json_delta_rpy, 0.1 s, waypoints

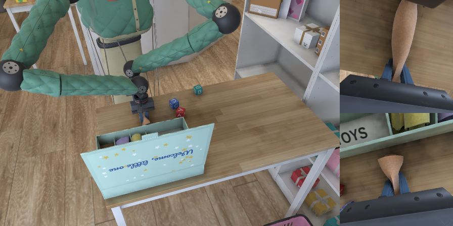R 559 -92 22, 10 -2 -99, -16 -99 0, 14. L 418 -76 22, 10 -2 -99, -15 -99 0, 20. Base. Camera 1492 -335 962, -67 28 -68, 42 91 -4

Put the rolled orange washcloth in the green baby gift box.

{"right": {"position": {"x": 0.2, "y": 0.9, "z": 15.9}, "rotation": {"roll": 0.0, "pitch": 0.0, "yaw": 0.4}, "grip": 0.16}, "left": {"position": {"x": 0.6, "y": -0.4, "z": 15.6}, "rotation": {"roll": 0.0, "pitch": 0.3, "yaw": -0.2}, "grip": 0.16}, "base": {"forward": 0.0, "left": -0.1, "turn_left": 0.0}}
